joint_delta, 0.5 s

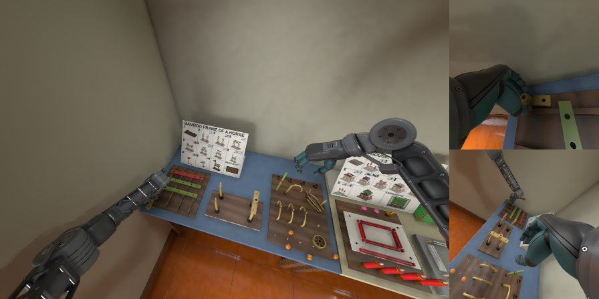R joints 60 54 -43 96 99 -85 -41, 536 -253 419, 0 -1 -100, 24 97 -1, 36, tips 15 21 124, 24 73 126, 7 72 126, -10 40 66. L joints 43 36 -64 57 30 -90 130, 537 448 28, 0 0 -100, 27 -96 0, 31, tips 15 -24 124, 24 -70 125, 6 -69 125, -10 -40 66. Torso joints 445. Base. Camera 237 7 855, 64 6 -76, 9 -100 0

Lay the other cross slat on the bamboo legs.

R500500500500500500500499t500500500i500500500m500500500r500500500 L499500500500499501501490t500495500i500505500m500504500r500500500
